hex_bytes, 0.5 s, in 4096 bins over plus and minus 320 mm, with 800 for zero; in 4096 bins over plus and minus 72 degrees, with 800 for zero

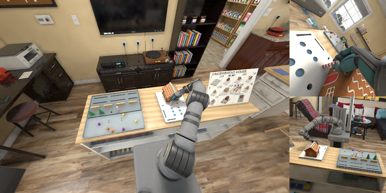R 236 634 509, -33 94 4, -91 -31 -26, 3, tips 14 33 104, 21 51 105, 6 46 105. Base. Camera 1555, 0 76 65, 100 0 0

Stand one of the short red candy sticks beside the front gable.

80A85E82A93C7FA7D7FFF7F98107F57FE7F17F6800800800800800800
